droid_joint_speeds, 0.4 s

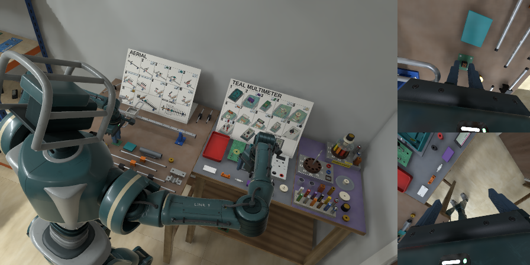R joints 120 68 -123 89 101 -86 40, 459 -440 182, 0 0 -100, -39 -92 0, 110. L joints 84 51 -106 112 79 -73 -15, 406 214 29, 0 0 -100, -98 -21 0, 21. Torso joints 430. Base. Camera -242 -517 1056, 64 30 -71, 52 -85 11

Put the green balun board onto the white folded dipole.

[0.00, 0.00, 0.00, 0.00, 0.00, 0.00, 0.00, 0.00, -0.05, -0.02, -0.02, -0.03, -0.05, 0.04, 0.01, 0.81, 0.000, 0.000, 0.000, 0.000]
